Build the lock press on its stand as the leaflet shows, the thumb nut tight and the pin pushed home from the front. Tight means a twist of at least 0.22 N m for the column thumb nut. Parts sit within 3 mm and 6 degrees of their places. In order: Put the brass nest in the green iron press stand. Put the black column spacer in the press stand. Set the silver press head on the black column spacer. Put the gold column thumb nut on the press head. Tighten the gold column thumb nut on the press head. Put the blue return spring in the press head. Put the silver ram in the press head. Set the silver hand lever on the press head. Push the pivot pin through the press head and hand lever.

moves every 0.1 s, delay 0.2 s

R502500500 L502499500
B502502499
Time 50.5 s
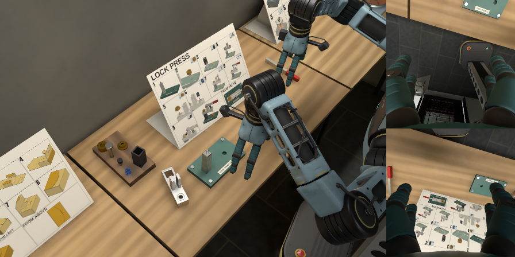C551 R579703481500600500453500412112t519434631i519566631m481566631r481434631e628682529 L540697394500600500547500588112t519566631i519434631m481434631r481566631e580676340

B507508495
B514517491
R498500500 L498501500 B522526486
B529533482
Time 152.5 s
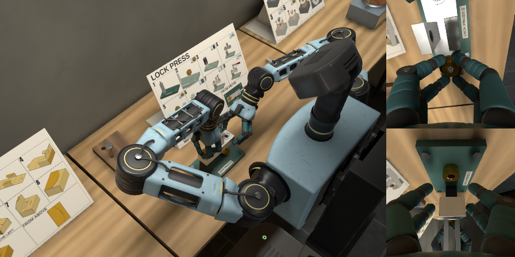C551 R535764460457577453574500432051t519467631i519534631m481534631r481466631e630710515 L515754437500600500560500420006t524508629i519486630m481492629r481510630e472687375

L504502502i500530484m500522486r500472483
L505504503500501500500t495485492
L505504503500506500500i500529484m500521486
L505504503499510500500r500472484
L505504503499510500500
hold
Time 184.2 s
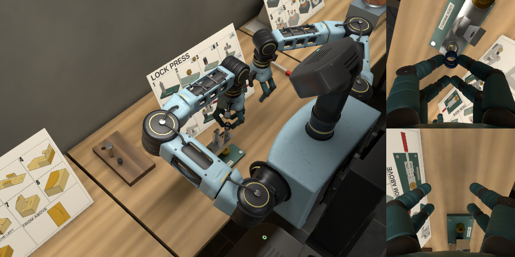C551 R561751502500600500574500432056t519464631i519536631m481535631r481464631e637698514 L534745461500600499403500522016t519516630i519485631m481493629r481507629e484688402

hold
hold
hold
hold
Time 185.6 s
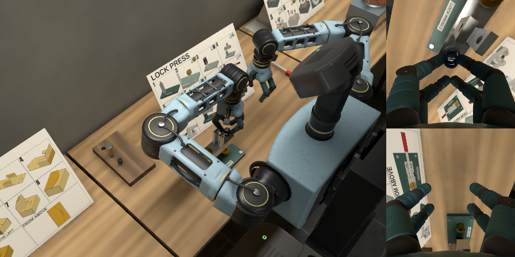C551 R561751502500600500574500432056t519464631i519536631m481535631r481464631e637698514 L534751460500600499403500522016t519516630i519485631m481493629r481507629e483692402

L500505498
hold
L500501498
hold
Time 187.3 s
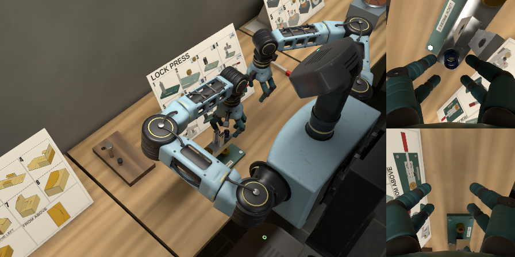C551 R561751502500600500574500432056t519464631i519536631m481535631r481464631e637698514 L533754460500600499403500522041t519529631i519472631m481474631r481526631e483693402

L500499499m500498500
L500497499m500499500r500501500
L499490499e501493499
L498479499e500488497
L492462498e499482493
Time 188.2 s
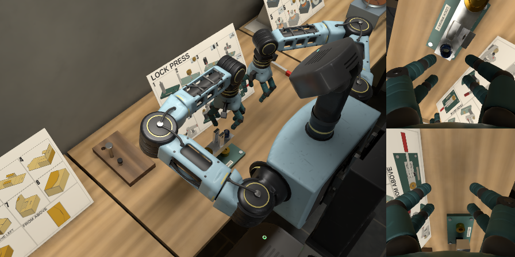C551 R561751502500600500574500432056t519464631i519536631m481535631r481464631e637698514 L531743460500600500402500522041t519529631i519471631m481471631r481529631e483688400

L423502496499497500500e482508470
L421514496500496501500e484512472
L421520495500496501500e487514475
L421520495500496501500e490514479
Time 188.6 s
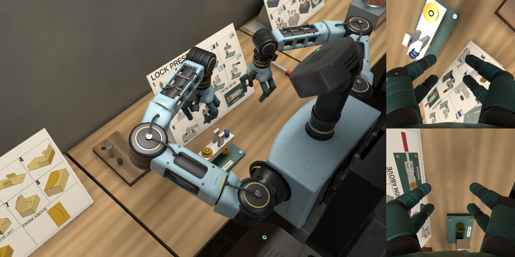C551 R561751502500600500574500432056t519464631i519536631m481535631r481464631e637698514 L507735459501600499402501519041t519529631i519471631m481471631r481529631e477686391

L420521495500496501500e492513484
L420521495500496501500
L420522495500496502500
L421522494500496502500
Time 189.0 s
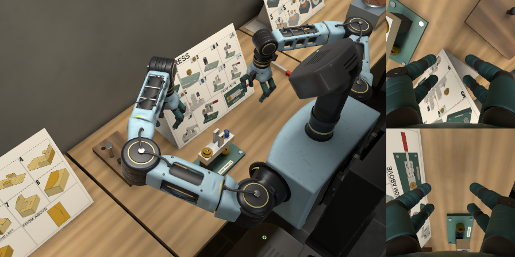C551 R561751502500600500574500432056t519464631i519536631m481535631r481464631e637698514 L480742458501600499401501515041t519529631i519471631m481471631r481529631e473691383

L422521494501496502500
L425519494501497502500
L430517495501497502500
L443514496
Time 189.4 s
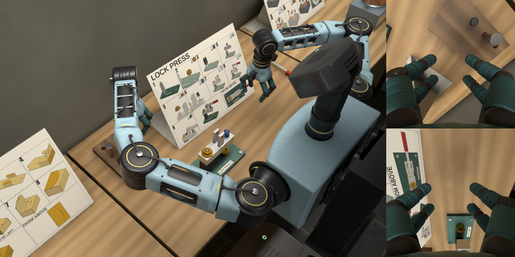C551 R561751502500600500574500432056t519464631i519536631m481535631r481464631e637698514 L453749457501600499401501510041t519529631i519471631m481471631r481529631e472695383

L459511496
L477506497
L490503498
hold
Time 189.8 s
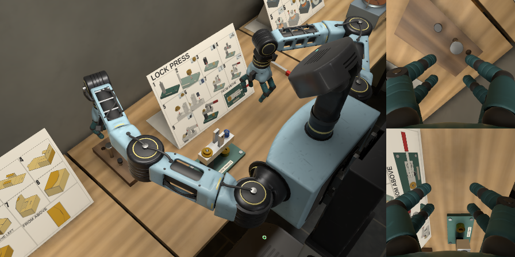C551 R561751502500600500574500432056t519464631i519536631m481535631r481464631e637698514 L435754456501600500400501508041t519529631i519471631m481471631r481529631e475699391

hold
hold
hold
hold
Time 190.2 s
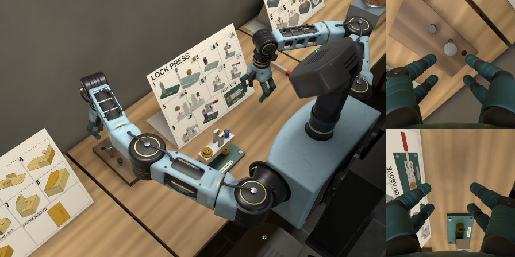C551 R561751502500600500574500432056t519464631i519536631m481535631r481464631e637698514 L433754456500600500400500508041t519529631i519471631m481471631r481529631e476699392

hold
L502499498
hold
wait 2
L501506498
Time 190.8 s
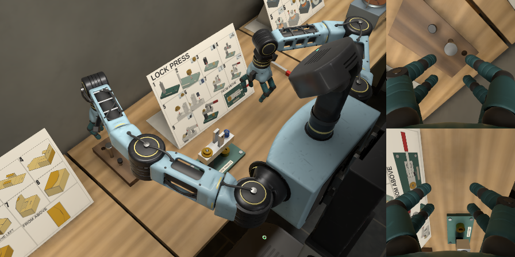C551 R561751502500600500574500432056t519464631i519536631m481535631r481464631e637698514 L433754456500600500400500508041t519529631i519471631m481471631r481529631e476699392

L500513497
L500520496500499500500
L500523496
L501522497
L501518498
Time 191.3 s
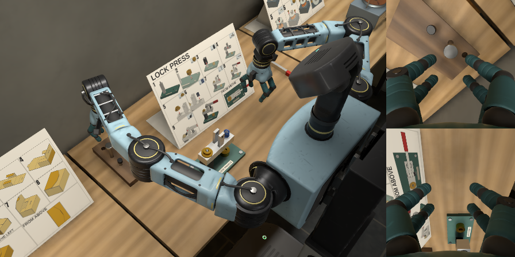C551 R561751502500600500574500432056t519464631i519536631m481535631r481464631e637698514 L433758456500600500400500508041t519529631i519471631m481471631r481529631e476701392

L501510498
hold
hold
hold
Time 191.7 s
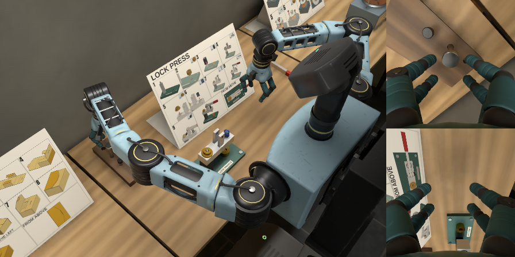C551 R561751502500600500574500432056t519464631i519536631m481535631r481464631e637698514 L433764455500600500400500507041t519529631i519471631m481471631r481529631e476704391

Lt500495500i500506500m500506500r500494500
Lt500489500i500512500m500512500r500488500
Lt500489500i500512500
Lt500489500i500512500m500512500r500488500
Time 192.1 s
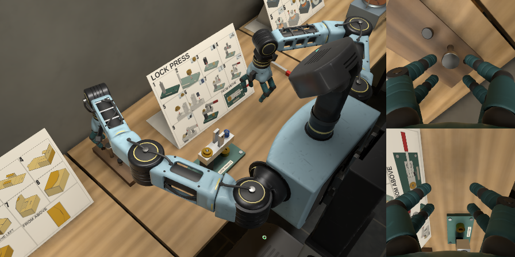C551 R561751502500600500574500432056t519464631i519536631m481535631r481464631e637698514 L433765455500600500400500507037t519527631i519473631m481473631r481527631e476704391

Lt500498500i500504499m500504499r500497499
Lt500493497i500513495m500510496r500490496
Lt500487494i500523489m500517491r500483491
Lt500484493i500526488m500520490r500480490
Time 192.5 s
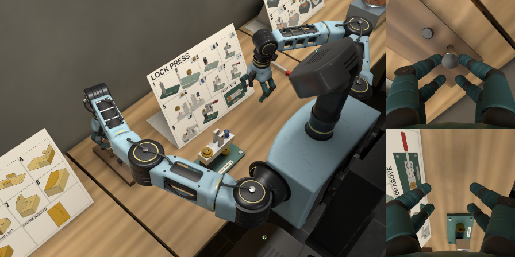C551 R561751502500600500574500432056t519464631i519536631m481535631r481464631e637698514 L433765455500600500400500507022t519519631i519481632m481485631r481515631e476704391

Lt500482493i500527487m500517492r500483492
Lm500512494r500488494
hold
hold
L501489499e501493503
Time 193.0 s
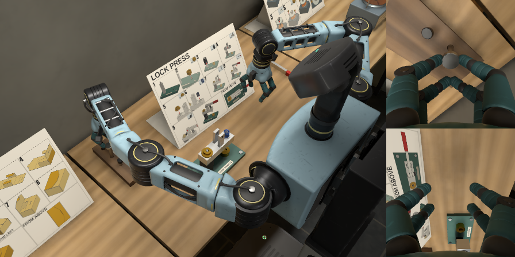C551 R561751502500600500574500432056t519464631i519536631m481535631r481464631e637698514 L433765455500600500400500507019t519518630i519482631m481495626r481506626e476704391

L503478499e500487501
L511462499500501500500
L523454499500504500500
L544456499500510499500
L561463500499517499500e493482478
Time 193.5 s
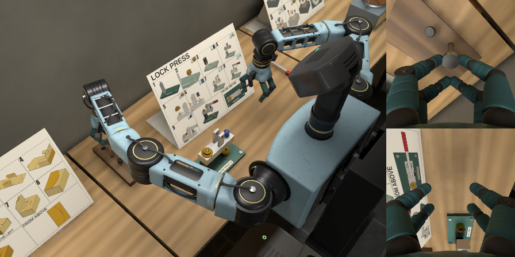C551 R561751502500600500574500432056t519464631i519536631m481535631r481464631e637698514 L434759455500600500400500507019t519518630i519482631m481495626r481506626e475700390

L573469500499523499500e495484480
L576471500499527499500e498485487
L578472500499529499500e500487494
L578472501499530499500e503487501
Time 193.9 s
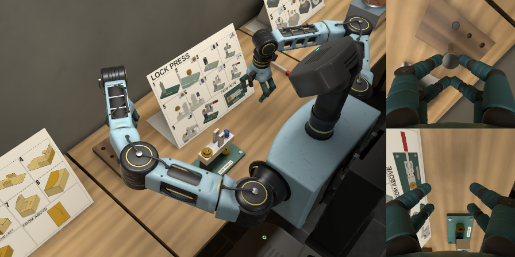C551 R561751501500600500574500432056t519464631i519536631m481535631r481464631e637698514 L451746456499600500403499523019t519518630i519482631m481495626r481506626e472694382

L579472501499530499500e505487508
L579473500499530499500e507487513
L579473500499530499500e509487518
L578473500499530499500e511486523
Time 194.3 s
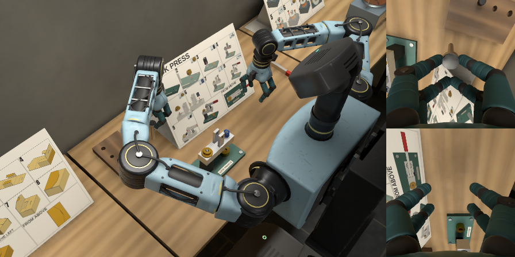C551 R561751501500600500574500432056t519464631i519536631m481535631r481464631e637698514 L477736456498600500416499554019t519518630i519482631m481495626r481506626e473689380

L578472500499530499500e515485527
L578473500499529499500e518484531
L577475499499528499500e522485533
L574479499499525499500e524486533
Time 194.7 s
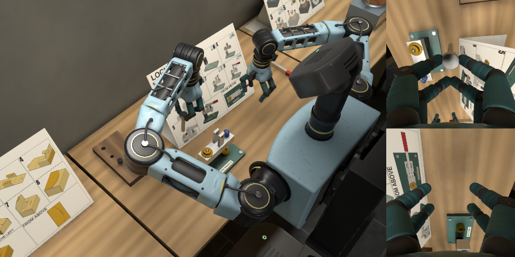C551 R561751502500600500574500432056t519464631i519536631m481535631r481464631e637698514 L503727457498600500440499580019t519518630i519482631m481495626r481506626e476684387

L562489499499519499500
L548501499500512499500
L532512499
L521520498
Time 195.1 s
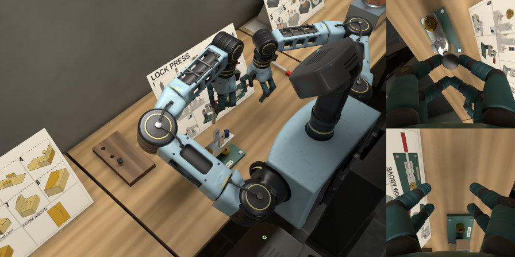C551 R561751502500600500574500432056t519464631i519536631m481535631r481464631e637698514 L528720457497600499466500594019t519518630i519482631m481495626r481506626e484679397

L511522498
L506521498
L503514499
hold
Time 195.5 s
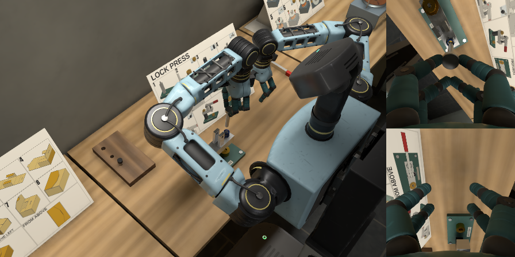C551 R561751502500600500574500432056t519464631i519536631m481535631r481464631e636698514 L536725457498600499470500595019t519518630i519482631m481495626r481506626e486681402

hold
L500499498
hold
hold
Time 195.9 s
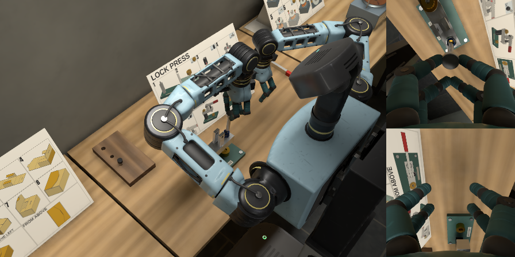C551 R561751502500600500574500432056t519464631i519536631m481535631r481464631e637698514 L537729457498600499470500595019t519518630i519482631m481495626r481506626e486683402

hold
hold
L499499498
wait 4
L499500499
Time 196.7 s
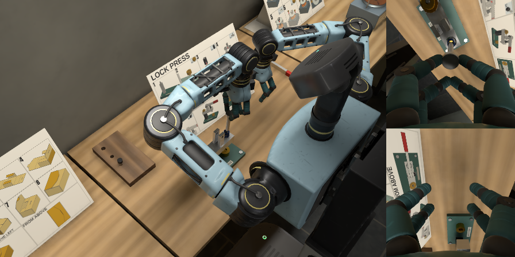C551 R561751502500600500574500432056t519464631i519536631m481535631r481464631e637698514 L537729457498600499470500595019t519518630i519482631m481495626r481506626e485683402

L498501499500500499500
L497503499
L498504499
L499505498500500499500
L500506498
L500506498
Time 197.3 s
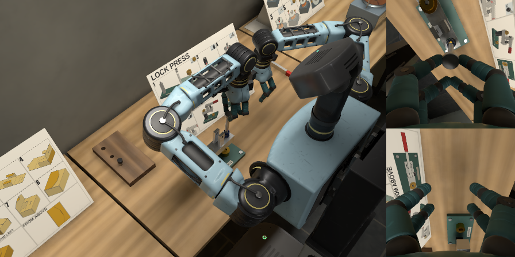C551 R561751502500600500574500432056t519464631i519536631m481535631r481464631e637698514 L536730457499600499470501595019t519518630i519482631m481495626r481506626e485683401

L500506498
L500506498
L500506498e499500500
L500506498e499500500
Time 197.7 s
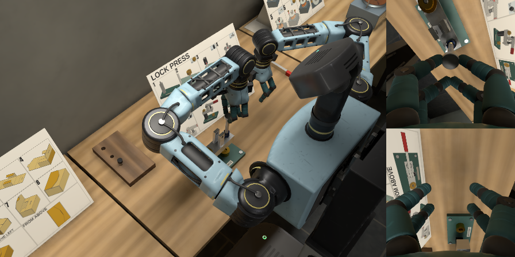C551 R561751502500600500574500432056t519464631i519536631m481535631r481464631e637698514 L536732457500600499470501595019t519518630i519482631m481495626r481506626e484685401

L500506499
L500506499
L500506499
L500506498
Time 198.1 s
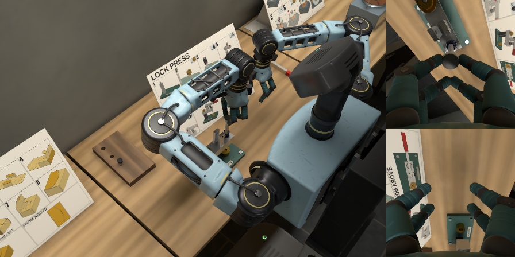C551 R561751502500600500574500432056t519464631i519536631m481535631r481464631e637698514 L536735457500600499470501595019t519518630i519482631m481495626r481506626e484685401

L500506498
L500505498
L500505499
L500506499
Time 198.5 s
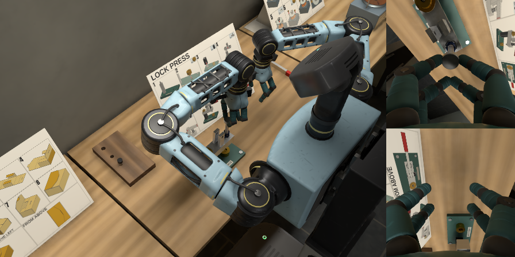C551 R561751502500600500574500432056t519464631i519536631m481535631r481464631e637698514 L536737457500600499470501595019t519518630i519482631m481495626r481506626e484686401

L500506499
L500504498
L500502498
hold
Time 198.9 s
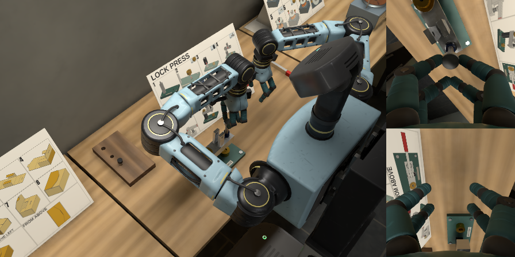C551 R561751502500600500574500432056t519464631i519536631m481535631r481464631e637698514 L536739457500600499470501595019t519518630i519482631m481495626r481506626e484687402

hold
hold
L501506499
L501513499
L500520499
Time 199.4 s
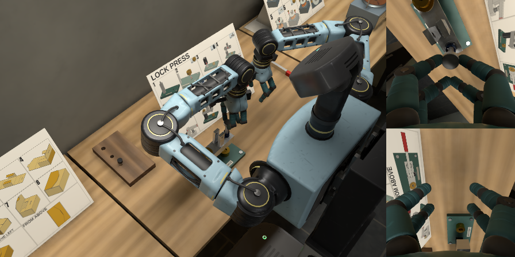C551 R561751502500600500574500432056t519464631i519536631m481535631r481464631e637698514 L536740457500600499470501595019t519518630i519482631m481495626r481506626e483688402

L499521498
L500518498
L500513498
hold
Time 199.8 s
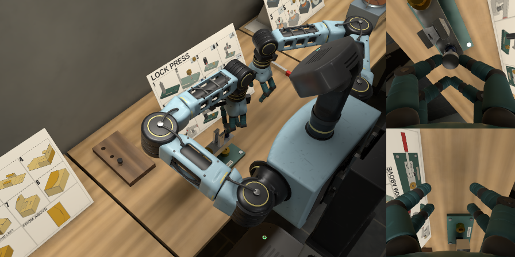C551 R561751502500600500574500432056t519464631i519536631m481535631r481464631e637698514 L536745457500600499470501595019t519518630i519482631m481495626r481506626e483690402

hold
hold
hold
hold
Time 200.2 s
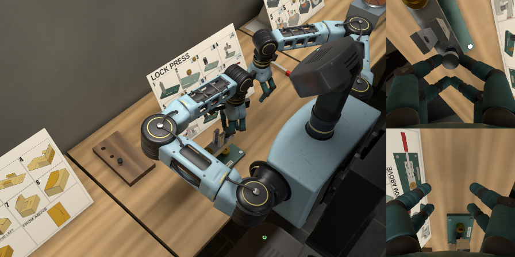C551 R561751502500600500574500432056t519464631i519536631m481535631r481464631e637698514 L536749457500600499470501595019t519518630i519482631m481495626r481506626e483692402

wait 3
R504502507500504500500t500507500i500493500m500493500r500507500 Lt500488496i500520492m500508496r500491496
R509504516500510500500t500503500i500495500m500495500r500505500 Lt500497499i500506498m500502499r500497499
R513507523500521500500t500514498i500479496m500479496r500521496 Lt500501500i500499500m500499500r500501500
R514507525501532500500t500505500i500495500m500495500r500505500 L500498499t500503500i500497500m500497500r500503500
R513507524501540500500t500505500i500495500m500496500r500504500 L500489499t500505500i500495500m500494501r500507501e501492499
R511506522501545500500t500504499i500493499m500494499r500506499 L497477499t500511500i500490500m500485503r500515503
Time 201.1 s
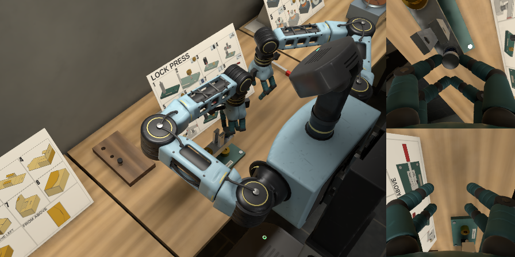C551 R563752505500600500569499428048t519468631i519531631m481531631r481469631e640699513 L536749457500600499470501595021t519518631i519481631m481494627r481506627e483692402

R510505520500546500500t500516495i500476491m500477492r500523492 L489458499t500508500i500492499m500483503r500516503
R510505519500547500500t500504499i500494499m500494499r500506499 L478446499t500504500i500495500m500485503r500514503
R510505519500546500500t500497502i500507502m500506502r500494502 L459450499500499500500r500509502
R510505519501546499500 L441466498500498500500m500495501r500506501e485491472
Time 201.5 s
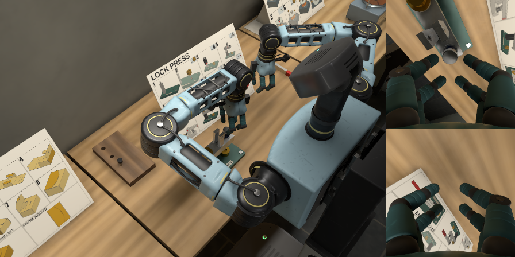C551 R568755514500600500522500403022t519479629i519517629m481518629r481482629e644700511 L535743457500600499470501595039t519528631i519473631m481482629r481518629e483689401

R510505519501546499500m500510503r500490503 L429493498500497500500m500497501e482503469
R509505518501547499500 L426516499500497501500e482512470
R510505518500547500500 L438540499500497501500e485522477
R510505518500547500500 L454554498500497501500e488526484
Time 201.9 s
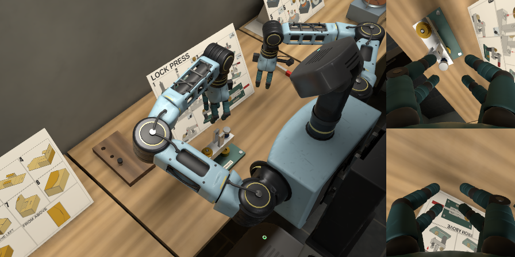C551 R571757521500600500468500405030t519476631i519522631m481522631r481478631e646701510 L518730457501600500468500595040t519528631i519472631m481473631r481527631e478685392

R511505519500546500500 L474554498
R511506519501546500500 L487543497
R511506519501546500500 L495526498
R510505519501547500500 L499512498
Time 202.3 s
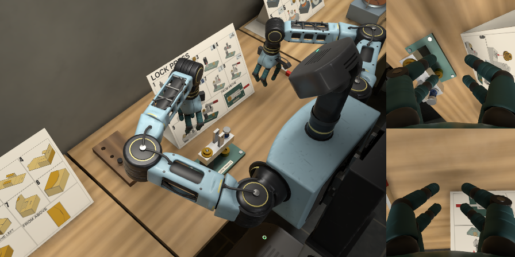C551 R574759528500600499423500436032t519476631i519524631m481524631r481476631e648701509 L501745457501600499465501594040t519528631i519472631m481472631r481528631e474693386

R510505518501547500500
R510505519501547500500
R510505518501546500500
R510505518500546500500
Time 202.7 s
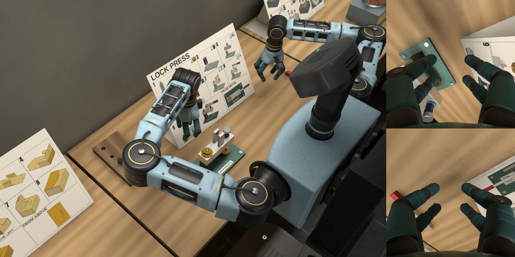C551 R578761535500600499401500486032t519476631i519524631m481524631r481476631e650702509 L499751457500600500465500594040t519528631i519472631m481472631r481528631e473696385

R510505518500546500500
R510505519500546500500
R510505519501546500500
R510505518501546500500
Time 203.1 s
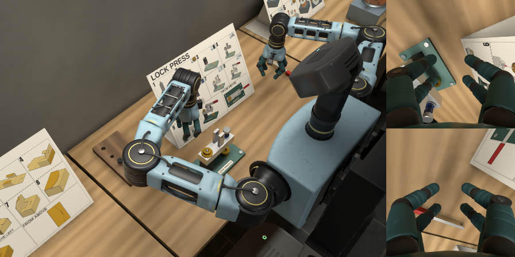C551 R581763541500600499406500534032t519476631i519524631m481524631r481476631e650703508 L499751457500600500465500594040t519528631i519472631m481472631r481528631e473696385

R510505518501547500500e497498501 Le501500501
R510505518501547500500
R510505519501547500500
R510505518501546500500
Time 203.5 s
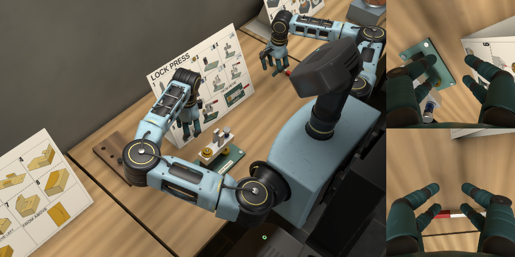C551 R585766548500600499443501582032t519476631i519524631m481524631r481476631e650703509 L499751457500600500465500594040t519528631i519472631m481472631r481528631e473696385

R510505518501546500500
R510505518501546500500
R510505519501547500500
R511505519500546500500
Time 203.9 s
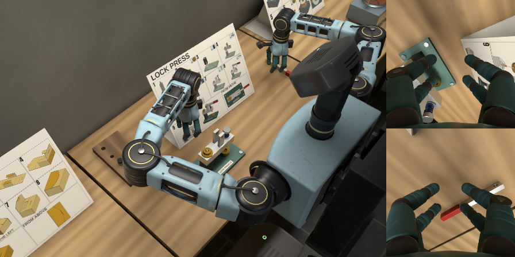C551 R588768555500600500495500600032t519476631i519524631m481524631r481476631e649703509 L499751457500600500465500594040t519528631i519472631m481472631r481528631e473696385

R512506521500545500500
R514506524501542500500e490500505 Le501500501
R513506525501533499500
R512506523501522499500
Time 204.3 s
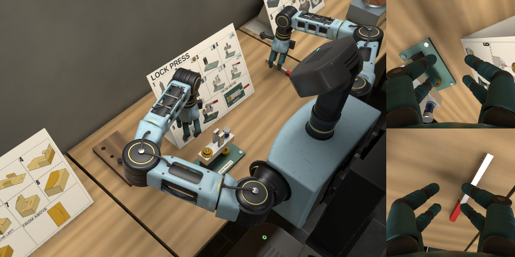C551 R592770562500600499548501588032t519476631i519524631m481524631r481476631e647704510 L499751457500600500465500594040t519528631i519472631m481472631r481528631e473696385

R508504515
R504501507501504500500
R502499501
hold
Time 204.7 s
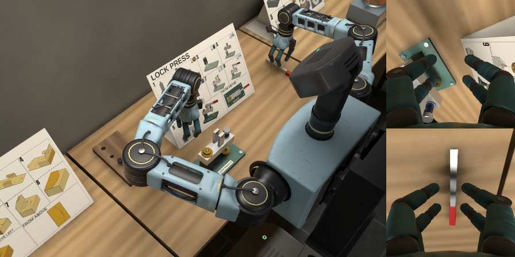C551 R596772570500600499573500569032t519476631i519524631m481524631r481476631e643704512 L499751457500600500465500594040t519528631i519472631m481472631r481528631e473695385

hold
hold
hold
R499499498
